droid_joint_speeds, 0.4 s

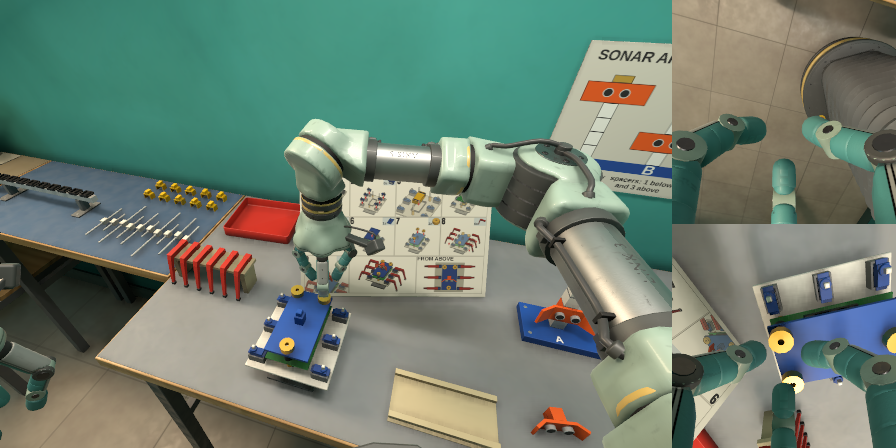R joints 92 25 -88 96 -125 113 107, 504 -91 164, -1 0 -100, -29 96 0, 30, tips 0 -23 147, 20 11 147, -21 12 147. L joints 133 62 -124 134 -103 97 -40, 343 291 225, 0 0 -100, 25 -97 0, 30, tips 0 24 147, 20 -12 146, -20 -11 146. Torso joints 355. Base. Head -13 38. Camera 110 -18 602, 76 -18 -62, -23 -97 0

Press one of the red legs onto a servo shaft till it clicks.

[0.00, 0.00, 0.00, -0.01, 0.00, 0.00, 0.00, 0.79, 0.000, 0.000, 0.000, 0.000, 0.000, 0.000, 0.000, 0.000, 0.000, 0.00, 0.00, 0.00, -0.01, 0.00, 0.00, -0.01, 0.78, 0.000, 0.000, 0.000, 0.000, 0.000, 0.000, 0.000, 0.000, 0.000, 0.000, 0.005, 0.015, -0.070, 0.00, 0.00]
